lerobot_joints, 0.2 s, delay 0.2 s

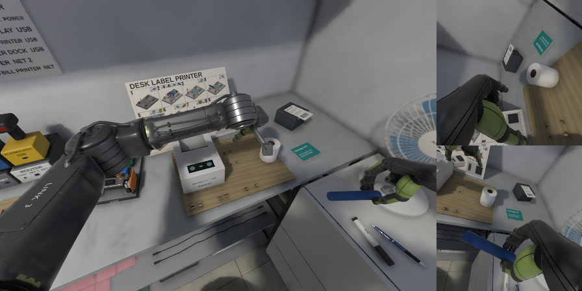R joints 106 108 -94 136 85 -65 33, 330 -363 1012, 0 17 -98, 100 0 0, 16, tips 14 31 124, 23 63 125, 6 62 125, -10 43 56, -22 42 51. L joints 82 6 -80 85 40 -67 20, 575 -104 1000, 45 19 -87, -57 81 -12, 63, tips 15 6 124, 15 -99 126, 6 -44 74, -10 -41 66, -21 -39 60. Torso joints 407. Base. Head 0 43. Camera 104 -3 1381, 73 0 -69, 0 -100 0
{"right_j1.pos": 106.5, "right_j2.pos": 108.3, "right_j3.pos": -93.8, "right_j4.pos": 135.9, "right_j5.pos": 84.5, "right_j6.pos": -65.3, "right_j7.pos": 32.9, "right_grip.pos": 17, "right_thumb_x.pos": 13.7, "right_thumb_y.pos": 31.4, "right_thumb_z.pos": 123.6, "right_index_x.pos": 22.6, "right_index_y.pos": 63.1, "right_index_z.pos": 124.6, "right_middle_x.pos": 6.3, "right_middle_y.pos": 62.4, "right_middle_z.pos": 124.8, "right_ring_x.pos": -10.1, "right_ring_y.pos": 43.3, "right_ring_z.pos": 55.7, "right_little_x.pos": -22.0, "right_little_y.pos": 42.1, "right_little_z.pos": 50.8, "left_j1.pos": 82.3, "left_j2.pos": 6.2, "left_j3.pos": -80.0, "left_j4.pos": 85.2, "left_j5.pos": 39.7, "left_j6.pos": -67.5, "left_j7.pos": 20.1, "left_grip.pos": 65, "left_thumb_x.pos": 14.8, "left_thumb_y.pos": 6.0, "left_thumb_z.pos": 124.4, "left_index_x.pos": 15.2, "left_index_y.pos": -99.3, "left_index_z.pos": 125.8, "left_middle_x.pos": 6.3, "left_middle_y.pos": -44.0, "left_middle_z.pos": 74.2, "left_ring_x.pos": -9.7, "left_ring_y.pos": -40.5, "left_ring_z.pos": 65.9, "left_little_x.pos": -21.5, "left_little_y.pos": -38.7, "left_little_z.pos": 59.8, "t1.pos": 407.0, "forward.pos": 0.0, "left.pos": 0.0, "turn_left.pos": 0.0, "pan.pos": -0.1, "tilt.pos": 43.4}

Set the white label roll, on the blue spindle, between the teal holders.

{"right_j1.pos": 106.5, "right_j2.pos": 108.3, "right_j3.pos": -93.8, "right_j4.pos": 135.9, "right_j5.pos": 84.5, "right_j6.pos": -65.3, "right_j7.pos": 33.0, "right_grip.pos": 1, "right_thumb_x.pos": 13.7, "right_thumb_y.pos": 48.3, "right_thumb_z.pos": 118.3, "right_index_x.pos": 22.1, "right_index_y.pos": 58.9, "right_index_z.pos": 123.5, "right_middle_x.pos": 5.8, "right_middle_y.pos": 51.3, "right_middle_z.pos": 119.8, "right_ring_x.pos": -10.4, "right_ring_y.pos": 42.7, "right_ring_z.pos": 55.9, "right_little_x.pos": -21.5, "right_little_y.pos": 41.7, "right_little_z.pos": 50.8, "left_j1.pos": 82.9, "left_j2.pos": -2.7, "left_j3.pos": -86.0, "left_j4.pos": 74.9, "left_j5.pos": 33.1, "left_j6.pos": -59.3, "left_j7.pos": 10.7, "left_grip.pos": 65, "left_thumb_x.pos": 14.9, "left_thumb_y.pos": 5.9, "left_thumb_z.pos": 124.4, "left_index_x.pos": 15.3, "left_index_y.pos": -99.3, "left_index_z.pos": 125.8, "left_middle_x.pos": 6.2, "left_middle_y.pos": -43.2, "left_middle_z.pos": 73.7, "left_ring_x.pos": -9.7, "left_ring_y.pos": -40.6, "left_ring_z.pos": 65.9, "left_little_x.pos": -21.3, "left_little_y.pos": -38.6, "left_little_z.pos": 59.8, "t1.pos": 407.0, "forward.pos": 0.0, "left.pos": 0.2, "turn_left.pos": 0.0, "pan.pos": -0.1, "tilt.pos": 43.4}
